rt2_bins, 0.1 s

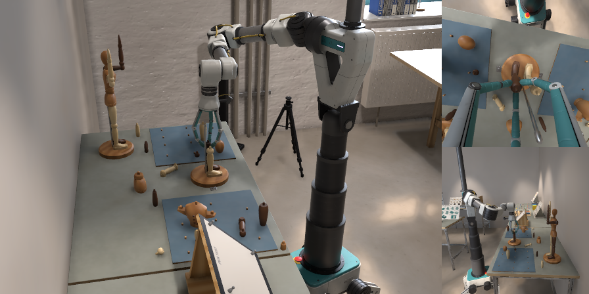R 425 -245 130, 6 4 -100, 64 76 7, 21, tips 0 -14 199, 15 9 199, -16 10 199. Base. Camera 1297 1287 1050, -46 -76 -47, -85 52 0

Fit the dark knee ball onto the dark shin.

0 128 128 128 128 128 128 247 128 127 128 127 129 129 128 127 128 128 128 128
